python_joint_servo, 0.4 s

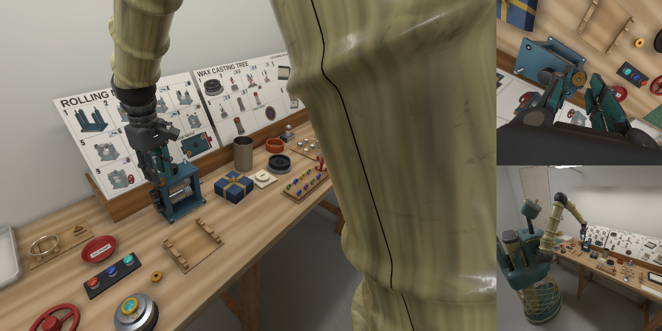R joints 156 -9 13 105 4 -49 159, 692 -38 188, 0 0 -100, -56 83 0, 33. Torso joints 553. Base. Head -26 35. Camera 129 -38 568, 73 -35 -58, -44 -90 0
arm.servo_j([2.717, -0.160, 0.229, 1.830, 0.062, -0.859, 2.780])
arm.gripper.move(0.033)
torso.move(0.553)
base.move(0.000, 0.000, 0.000)
head.move(-0.451, 0.618)

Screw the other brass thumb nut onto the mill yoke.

arm.servo_j([2.720, -0.154, 0.233, 1.828, 0.054, -0.866, 2.760])
head.move(-0.449, 0.618)
